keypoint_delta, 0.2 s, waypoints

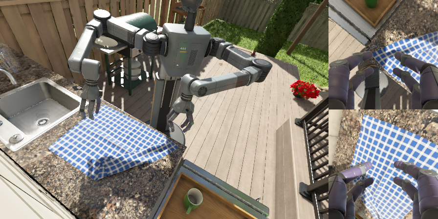R -325 686 611, -10 95 -28, 1 28 96, 50, tips 22 -35 176, 22 34 176, -22 35 176, -22 -35 176. L 175 670 556, -6 95 -29, -98 -10 -15, 50, tips 22 35 176, 22 -34 176, -22 -34 176, -22 35 176. Camera 864, 10 69 71, 99 -14 0

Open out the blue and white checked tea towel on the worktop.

R483551564495514527521499528i500500500m500501500r500500500 L493542489519508511502505541t500499501i500500500m500500500r500500500
